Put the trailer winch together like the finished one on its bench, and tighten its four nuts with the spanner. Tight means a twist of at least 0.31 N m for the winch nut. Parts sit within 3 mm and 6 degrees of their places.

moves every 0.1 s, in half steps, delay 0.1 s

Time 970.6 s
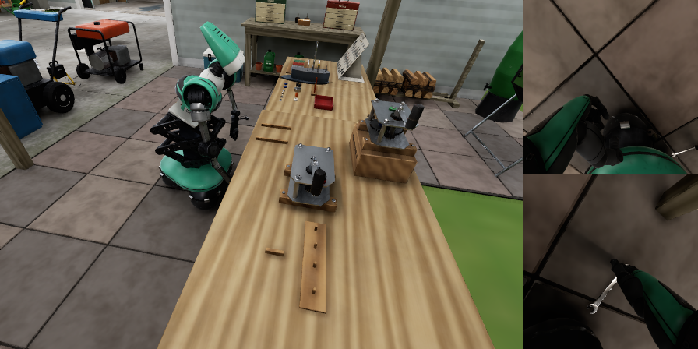C538 R447845584431570517564571471028t555604574i526640601m504653602r483645597l460623585e429717571 L453796734483546413492411454021t517478607i517428608m506456574r490460566l478461559e433671767

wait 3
R498498500m501500499
R498496502
R497496504
R497496504
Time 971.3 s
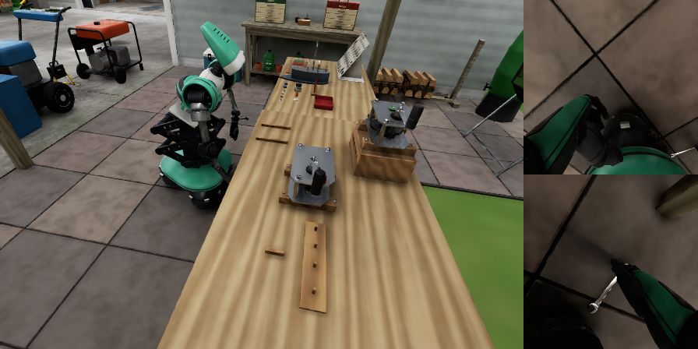C538 R446844585431570517564571471028t555604574i526640601m505653601r483645597l460623585e429717570 L453796734483546413492411454021t517478607i517428608m506456574r490460566l478461559e433671767

R498498502m499500500
R498500500
hold
hold
hold
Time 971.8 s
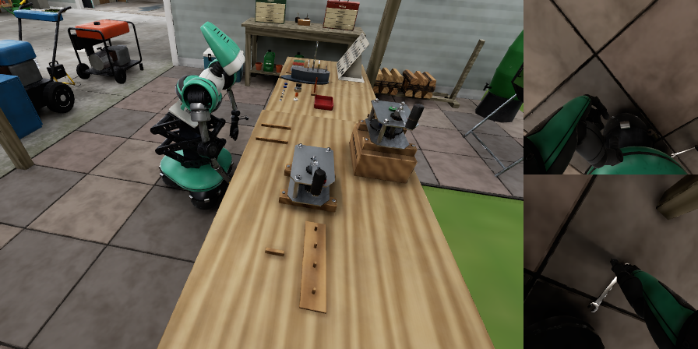C538 R446844585430570517564571471028t555604574i526640601m504653601r483645597l460623585e428717570 L453796734483546413492411454021t517478607i517428608m506456574r490460566l478461559e433671767

R500500500
R500502500
hold
R502502500
R500504500
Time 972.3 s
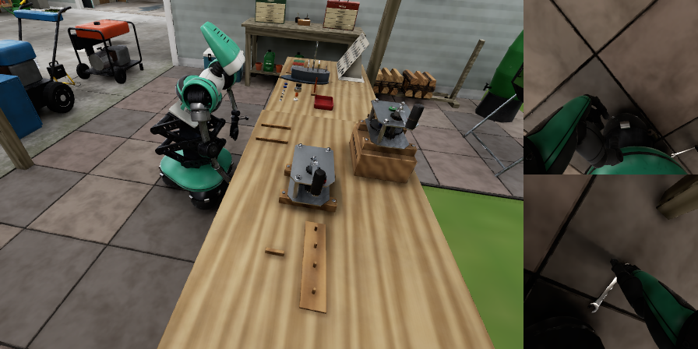C538 R446844585430570517564571471028t555604574i526641601m504653601r483645597l460623585e429717571 L453796734483546413492411454021t517478607i517428608m506456574r490460566l478461559e433671767

hold
hold
R500502500m500501500
Rm500500501
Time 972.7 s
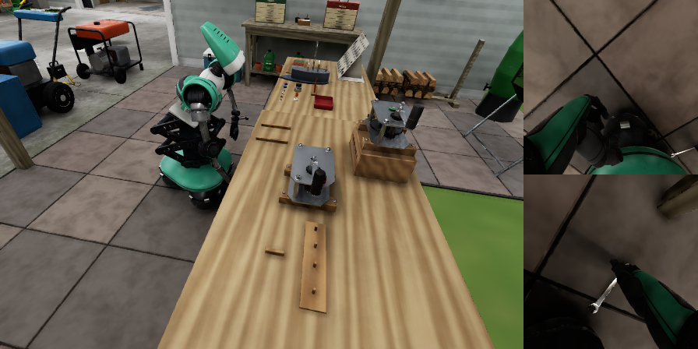C538 R446845585430570517564571471028t555604574i526641601m504653601r483645597l460623585e430717572 L453796734483546413492411454021t517478607i517428608m506456574r490460566l478461559e433671767

R500502500
R500502500
Rm501499501
R500502502
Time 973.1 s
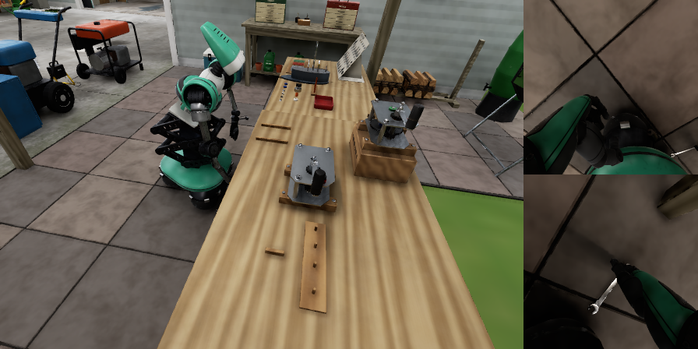C538 R446846585431570517564571471028t555604574i526641601m504654601r483645597l460623585e430717573 L453796734483546413492411454021t517478607i517428608m506456574r490460566l478461559e433671767

Rm501499501
R500502500
hold
hold
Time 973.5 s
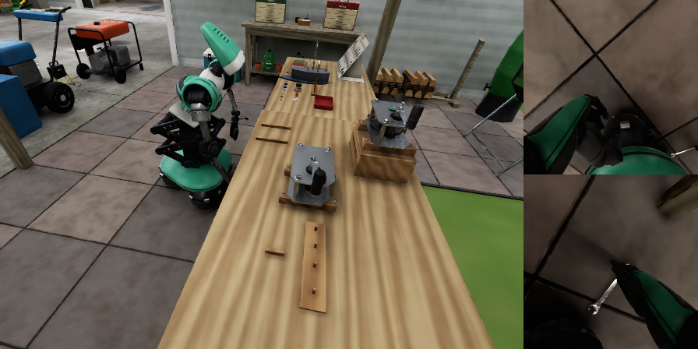C538 R446846585431570517564571471028t555604574i526641601m504653602r483645597l460623585e431717574 L453796734483546413492411454021t517478607i517428608m506456574r490460566l478461559e433671767

hold
hold
hold
Rm502500500
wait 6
R498502500
hold
